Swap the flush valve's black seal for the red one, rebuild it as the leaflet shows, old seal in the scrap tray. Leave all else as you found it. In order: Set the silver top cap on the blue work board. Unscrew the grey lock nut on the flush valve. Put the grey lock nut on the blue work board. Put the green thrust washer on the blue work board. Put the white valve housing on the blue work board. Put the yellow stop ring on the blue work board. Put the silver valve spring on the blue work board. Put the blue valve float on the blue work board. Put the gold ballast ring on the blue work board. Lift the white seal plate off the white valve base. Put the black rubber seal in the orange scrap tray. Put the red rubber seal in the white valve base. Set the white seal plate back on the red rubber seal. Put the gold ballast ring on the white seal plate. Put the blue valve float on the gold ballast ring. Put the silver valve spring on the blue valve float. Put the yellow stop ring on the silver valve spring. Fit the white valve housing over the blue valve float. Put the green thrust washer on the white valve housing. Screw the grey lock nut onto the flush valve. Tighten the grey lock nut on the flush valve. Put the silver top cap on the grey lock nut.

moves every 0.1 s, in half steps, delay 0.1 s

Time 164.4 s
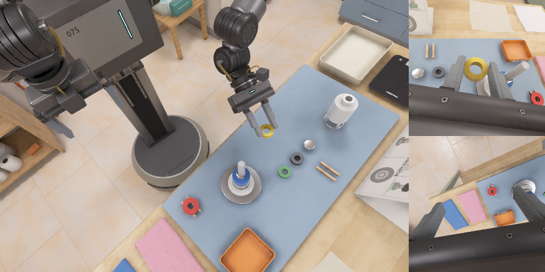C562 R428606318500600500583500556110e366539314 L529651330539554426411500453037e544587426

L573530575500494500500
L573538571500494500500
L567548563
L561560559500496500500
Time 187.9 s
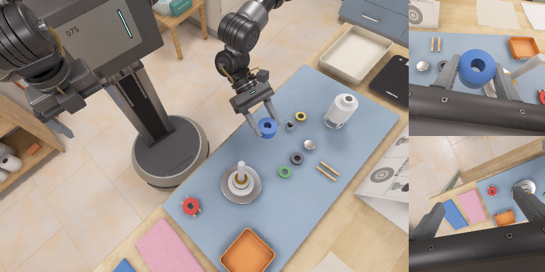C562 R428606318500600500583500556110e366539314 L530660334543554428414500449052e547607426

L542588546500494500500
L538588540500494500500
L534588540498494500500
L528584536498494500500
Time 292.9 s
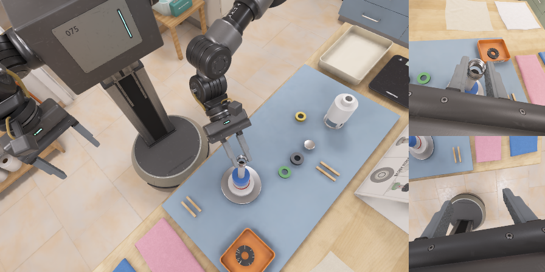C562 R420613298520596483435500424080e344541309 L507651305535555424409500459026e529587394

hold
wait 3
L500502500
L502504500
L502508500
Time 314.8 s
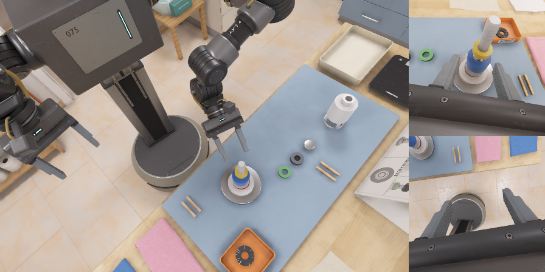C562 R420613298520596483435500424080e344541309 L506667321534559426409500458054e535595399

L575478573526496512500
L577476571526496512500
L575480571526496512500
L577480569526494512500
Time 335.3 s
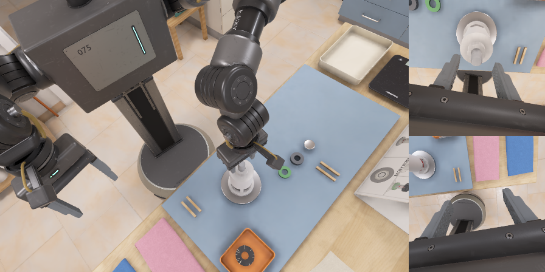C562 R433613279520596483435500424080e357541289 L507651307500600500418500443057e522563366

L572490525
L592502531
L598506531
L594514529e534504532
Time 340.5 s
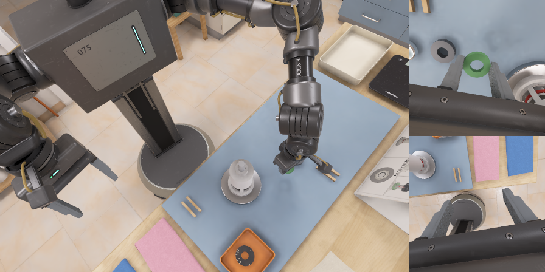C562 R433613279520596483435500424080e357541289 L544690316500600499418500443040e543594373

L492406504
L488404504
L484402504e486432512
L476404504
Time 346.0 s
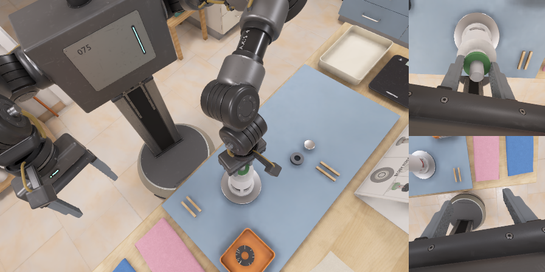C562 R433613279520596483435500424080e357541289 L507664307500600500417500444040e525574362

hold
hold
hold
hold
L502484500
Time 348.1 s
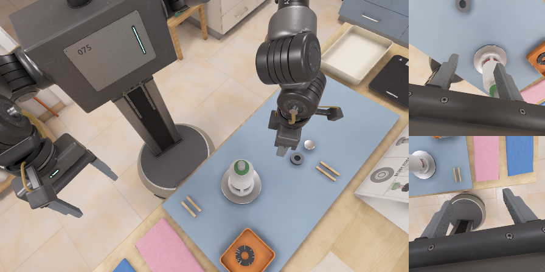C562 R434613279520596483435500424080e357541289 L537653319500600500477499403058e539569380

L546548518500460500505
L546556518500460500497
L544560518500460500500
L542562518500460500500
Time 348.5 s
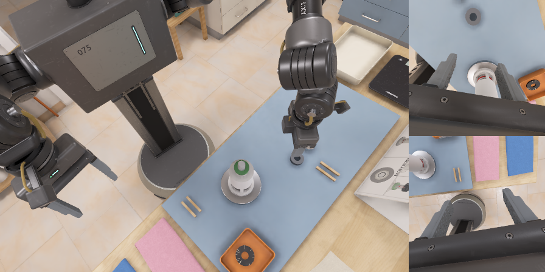C562 R433613279520596483435500424080e357541289 L546663323499600500504500400060e544577382

L540560516500460498500e520538508
L536562514500460498500e516538506
L532564512500462500500
L528566510500466500500
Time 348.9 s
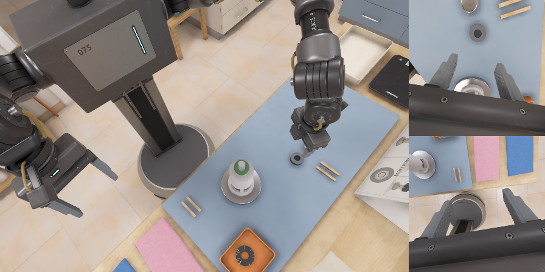C562 R433613279520596483435500424080e357542289 L553675326500600500531500405060e548585384

L524566508500470500500
L514568504500476500500
L510568502500480500500
L504566500500482500500
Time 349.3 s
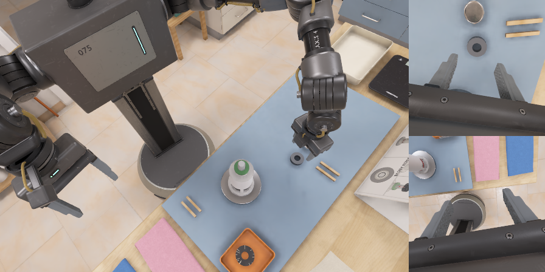C562 R434613279520596483435500424080e357542289 L557689327499600500547500412060e550595383

L500564498500484498500
L498556500500486498500
L498542500500490500500
L500522502498494500500
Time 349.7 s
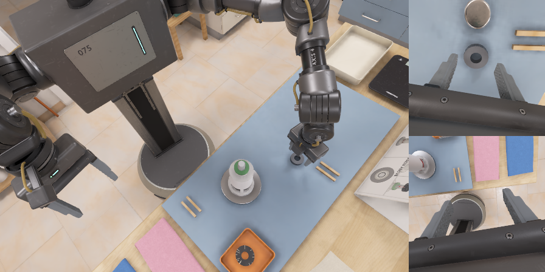C562 R433613279520596483435500424080e357542289 L557700326500600500556500417060e550603381

L500508502
hold
hold
hold
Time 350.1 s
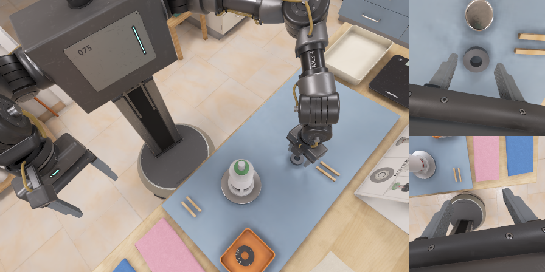C562 R433613279520596483435500424080e357542289 L557701327500600500556500417060e550604382

L498508498500500500503
L498516498
L496520500502500500494
L496518500
L498516500
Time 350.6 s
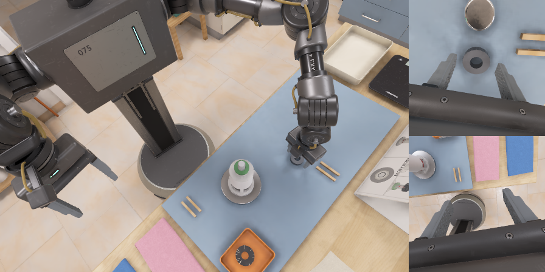C562 R434613279520596483435500424080e357542289 L556703326500600500556500417062e549606380

L500512500
L500508500
L500506500
L500504500
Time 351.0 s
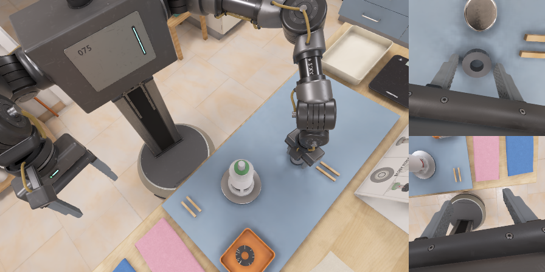C562 R433613279520596483435500424080e357542289 L556706326500600500556500417057e549607380

L500502502500500500503
hold
L500500500500500500494
hold
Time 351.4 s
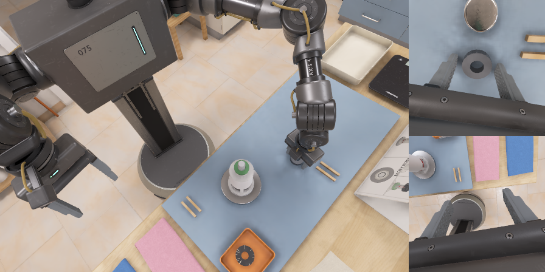C562 R433613279520596483435500424080e357542289 L556706326500600500556500417060e549607380

hold
L500500502500500500494
hold
L500500500500500500494
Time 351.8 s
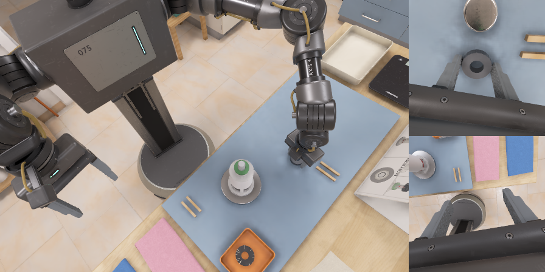C562 R433613279520596483435500424080e357542289 L556706326500600500556500417048e549608380

hold
L498500500500500500494
hold
L500500500500500500494
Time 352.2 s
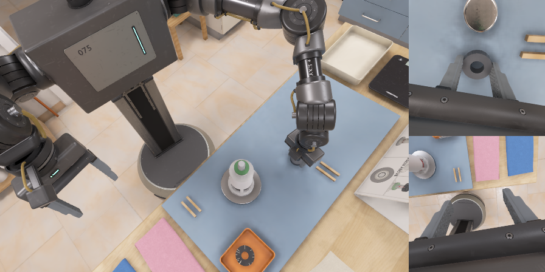C562 R433613279520596483435500424080e357542289 L556706326500600500556500417042e549608380

hold
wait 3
L500484500500498500500e502484502
L500466500500494500500e502472504
L500442500500488500500e504460510
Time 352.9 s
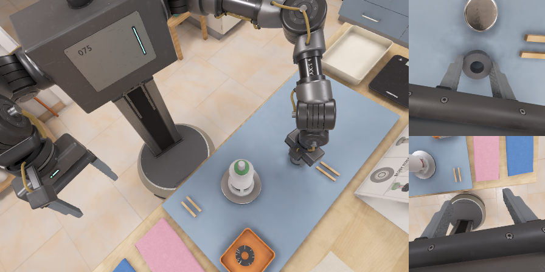C562 R434613279520596483435500424080e357542289 L556704326500600500558500418042e549605380

L498424500500486500500e506454516
L498414500500484500500e504448516
L496408498500482500500e500444512
L486410496500478502500
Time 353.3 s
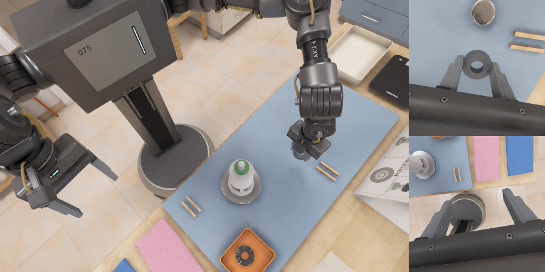C562 R434613279520596483435500424080e357541289 L556688326500600500566500425042e550595383

L478410492500472502500
L468414488502468500500e482440496
L460416486502464500500e476434490
L452418484502462500500e470430488
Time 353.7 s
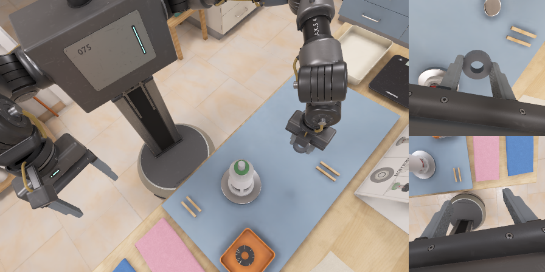C562 R434613279520596483435500424080e357541289 L550671324500600500580500440042e547584383

L450420484500462500500e470438490
L446424481500462500500e464438488
L444428477500462500500e462442484
L438440475500464502500e456446478
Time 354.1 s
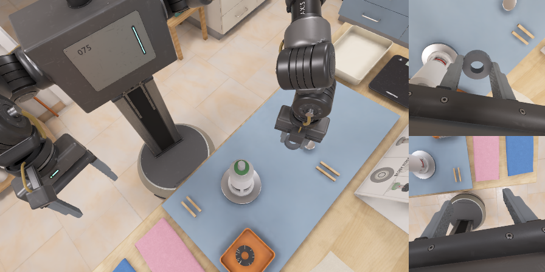C562 R434613279520596483435500424080e357541289 L540656320500600500593500463042e541572381

L432454471500466500500e458458474
L428470469500468500500e460476470
L424480467500470500500e460482466
L426492469500472502500e458486466
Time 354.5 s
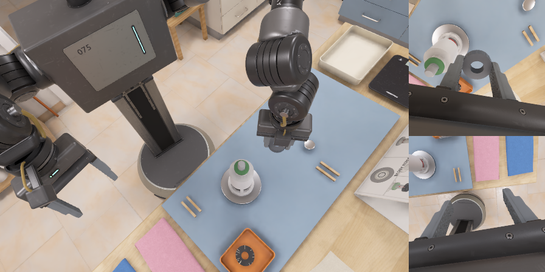C562 R433613279520596483435500424080e357542289 L527649314500600500599500484042e533566375

L424498469500472502500e460490464
L428502471500474500500
L432504473500476500500
L450506482500484500500
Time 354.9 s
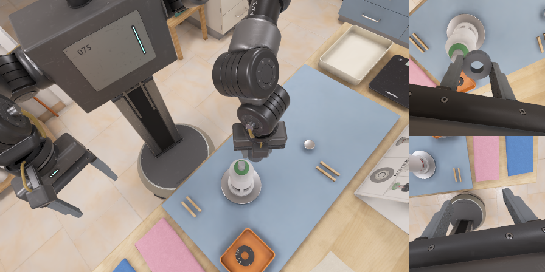C562 R433613279520596483435500424080e357541289 L513649309500600500600500502042e526565368

L466508488500490502500
L480514494500494502500
L488518496
L494520498
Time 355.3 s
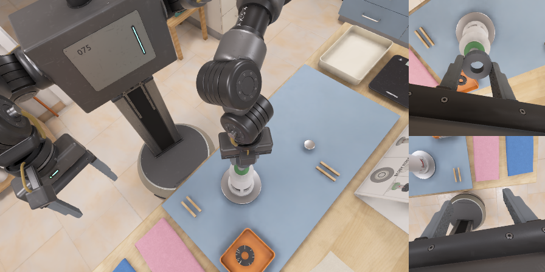C562 R433613279520596483435500424080e357541289 L508651307499600500600501508042e524567365

L496518498
L496512498
hold
hold
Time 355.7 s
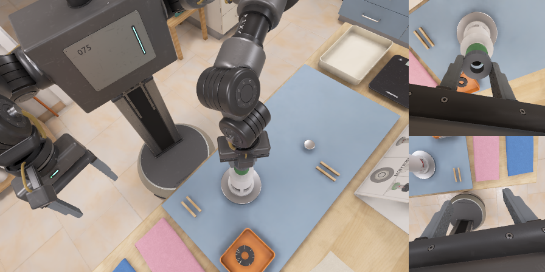C562 R433613279520596483435500424080e357541289 L507654306499600500600501508042e524569364

hold
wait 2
L500502502500500498500
L500504502
L500506502
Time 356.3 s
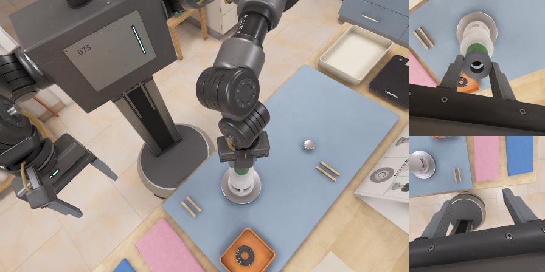C562 R433613279520596483435500424080e357541289 L507654306500600500600500508042e524569364

L500506502
L502508500
L502510500
L502510500
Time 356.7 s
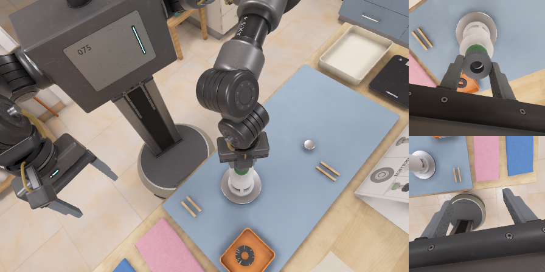C562 R433613279520596483435500424080e357541289 L507656306500600500600500507042e524570364

L502512502
L502510502
L502508502
L502506502
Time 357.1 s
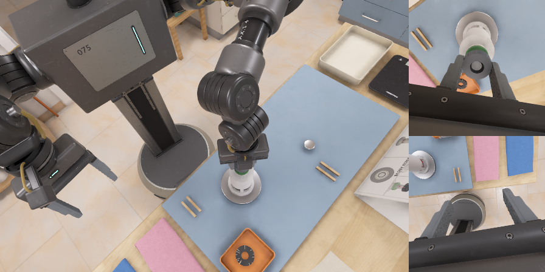C562 R433613279520596483435500424080e357541289 L507657306500600500600500507042e525571363

L502506502
L500506502
hold
L500504502
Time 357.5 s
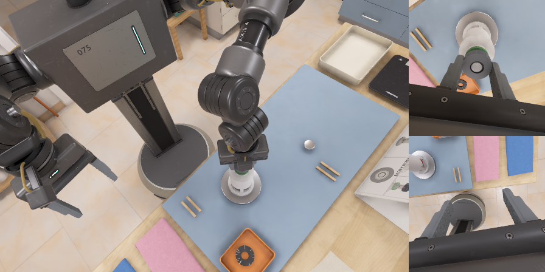C562 R433613279520596483435500424080e357541289 L507659306500600500600500508042e525572363

L502504502
L502504502
L502504502
L500500502
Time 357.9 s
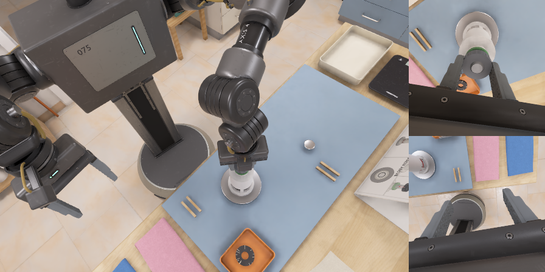C562 R433613279520596483435500424080e357541289 L507659306500600500600500507042e525572363

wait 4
L502500502
hold
hold
hold
L502502502500510500500
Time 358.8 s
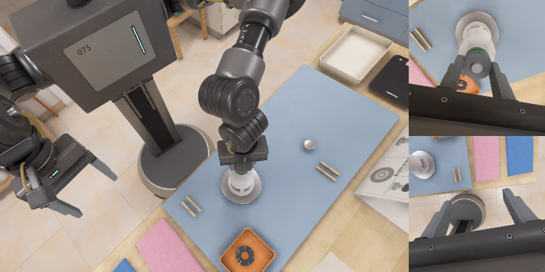C562 R433613279520596483435500424080e357541289 L507659306500600500600500507042e525572363

L502502502500526500500
L502502502500546498500
L502504502500562498500
L502502502500578500500
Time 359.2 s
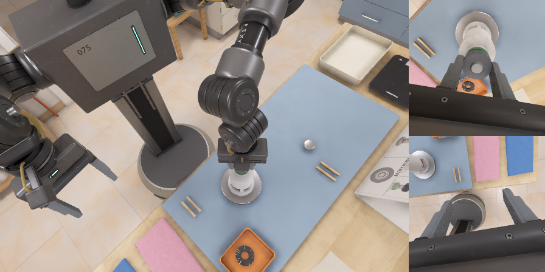C562 R433613279520596483435500424080e357541289 L507659306500600500598500481042e525571363

L502502502500592500500
L502504502500602500500
L502504502500606500500
L504502502500604500500
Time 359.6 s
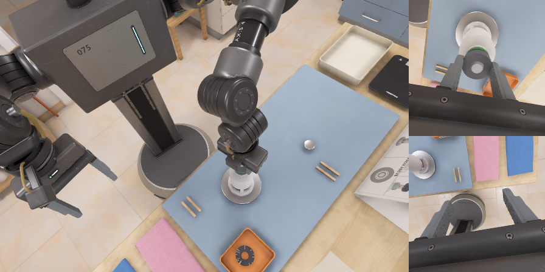C562 R433613279520596483435500424080e357541289 L506659306500600500567500426042e523569363

L504502502500604500500
L504504502500606500500
L504504500500606500500
L504504500500606500500
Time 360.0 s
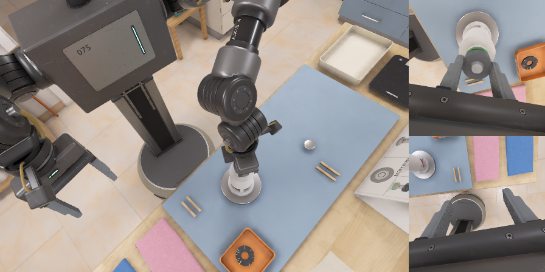C562 R433613279520596483435500424080e357541289 L506659307500600500504500400042e521565364

L504502500500604500500
L504502500500604500500
L504504500500606500500
L504504500500606500500
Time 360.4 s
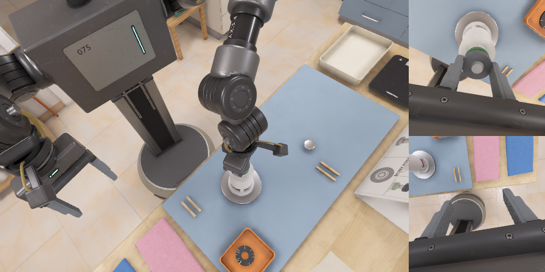C562 R433613279520596483435500424080e357541289 L506660307500600500439500421042e518562364

L504504498500604500500
L504502498500604498500
L504504498500606498500
L502504498500606498500
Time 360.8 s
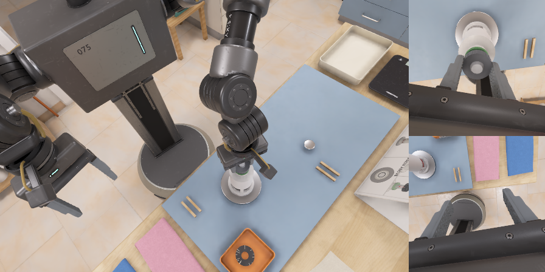C562 R433613279520596483435500424080e357541289 L506660307500600500402500479042e515559364

L502502498500604498500
L502502498500604498500
L502504498500604498500
L502504498500604498500
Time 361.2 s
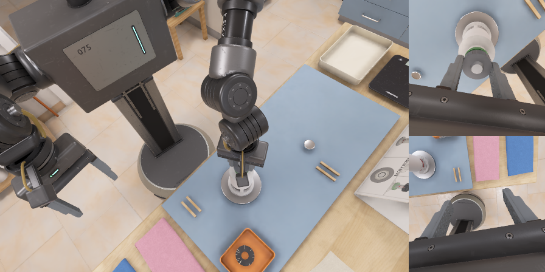C562 R433613279520596483435500424080e357541289 L507660307500600500412500547042e511556363

L502502498500604498500
L500502498500596500500
L500502498500584500500
L500504500500566500500
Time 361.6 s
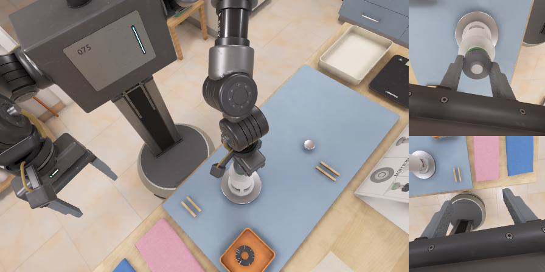C562 R433613279520596483435500424080e357541289 L507660307500600500457500590042e508554363

L500502500500554498500
L500502500500534500500
hold
hold
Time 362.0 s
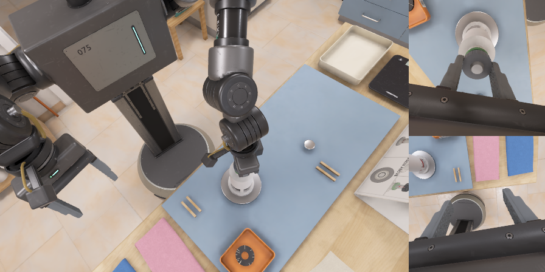C562 R433613279520596483435500424080e357541289 L507660307500600500482500598042e507554363

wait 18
L500502500500502500500
L500502500500514500500
L500502500500526500500
L500502500500532500500
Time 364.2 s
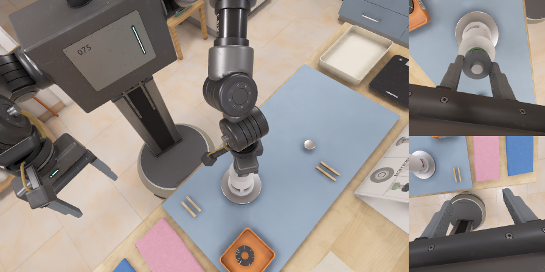C562 R433613279520596483435500424080e357541289 L507660307500600500488500599042e507554363

L500502500500534500500
L500502500500534500500
L500502500500534500500
L500502500500534500500
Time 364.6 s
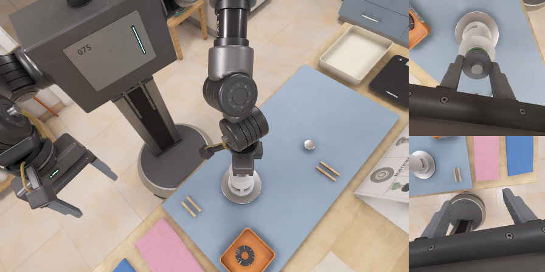C562 R433613279520596483435500424080e357541289 L507660307500600500511500599042e507554363

L500502500500534500500
L500502500500534500500
L500502500500534500500
L500502500500534500500
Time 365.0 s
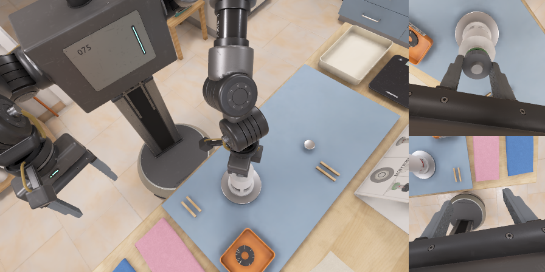C562 R433613279520596483435500424080e357541289 L507660307500600500534500594042e507554363

L500502500500530500500
L500502502500520500500
hold
hold
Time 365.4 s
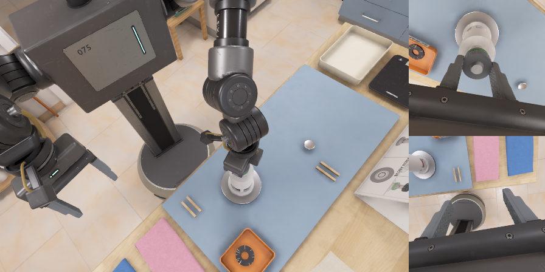C562 R433613279520596483435500424080e357541289 L507660307500600500550500587042e507554363

L500500500500500500522
hold
hold
hold
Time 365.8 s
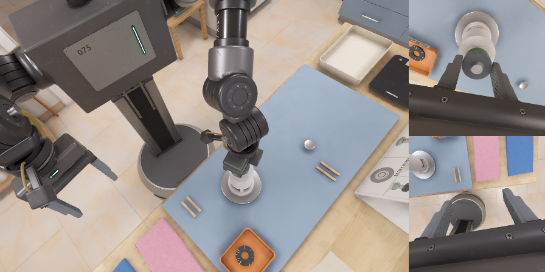C562 R433613279520596483435500424080e357541289 L507660307500600500550500586060e507554362

hold
hold
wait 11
L500500502500492500500
L500500502500470500500
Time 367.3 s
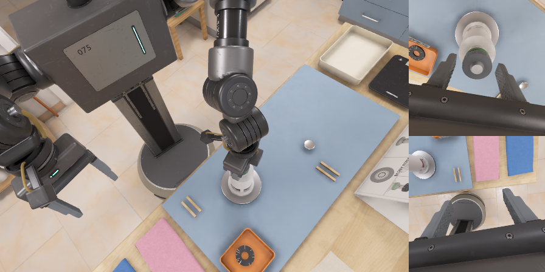C562 R433613279520596483435500424080e357541289 L507660307500600500549500587064e507554363

L500500502500446500500
L500500500500434500500
L500500500500430500500
L498500500500430500500
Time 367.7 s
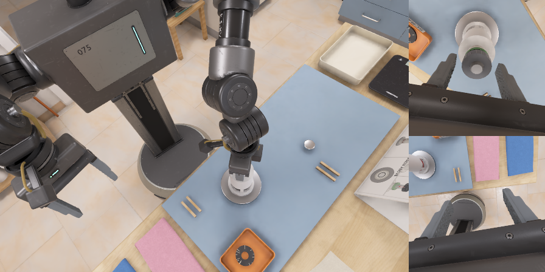C562 R433613279520596483435500424080e357541289 L507660307500600500511500599064e510556363

L498500500500430500500
L498500500500432500500
L498500500500432500500
L500500500500432500500
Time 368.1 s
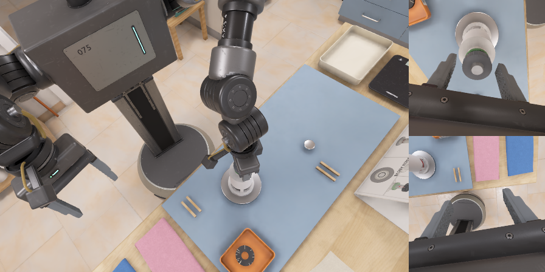C562 R433613279520596483435500424080e357541289 L507660307500600500465500594064e513558363

L500500500498432500500
L500500500498430500500
L500500502500430500500
L500500502500432500500
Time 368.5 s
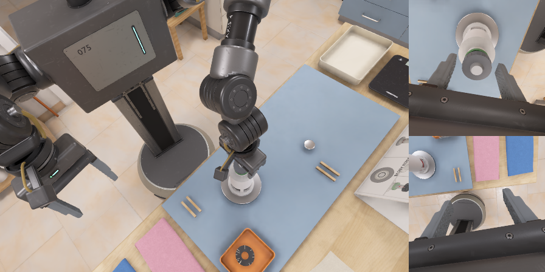C562 R433613279520596483435500424080e357541289 L507660307500600500427500568064e517561364

L500498500500432500500
L500500500500432500500
L500500500500432500500
L500500500500432500500
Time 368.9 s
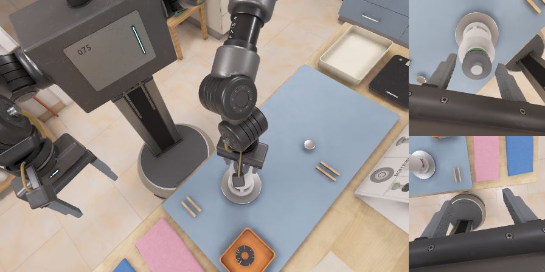C562 R433613279520596483435500424080e357541289 L507660307500600500404500528064e519564364

L500500500500430500500
L500500502500432500500
L500500500500432500500
L500500500500432500500
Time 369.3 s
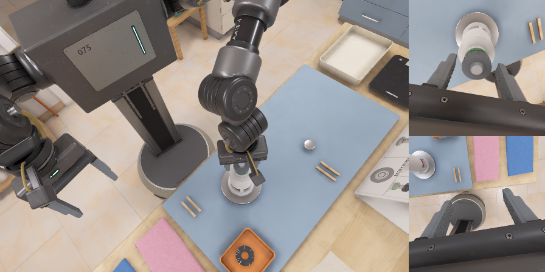C562 R433613279520596483435500424080e357541289 L507660307500600500402500482064e522567364

L500500500500430500500
L500500500500432500500
L500500502500432500500
L500500502500432500500
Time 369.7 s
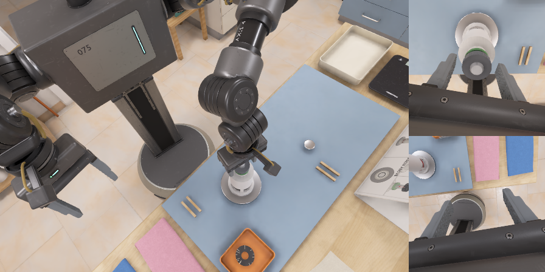C562 R433613279520596483435500424080e357541289 L507660307500600500420500440064e524570363

L500500502500432500500
L500500500500438500500
L500500500500462500500
hold
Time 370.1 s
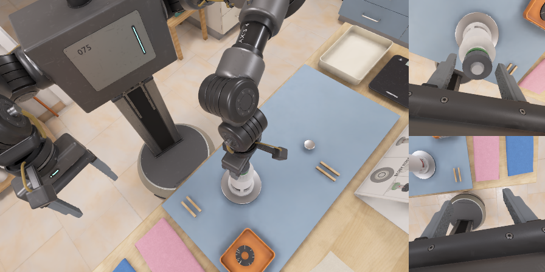C562 R433613279520596483435500424080e357541289 L507660307500600500449500414064e525572363

hold
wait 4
L498500500500500500495
hold
hold
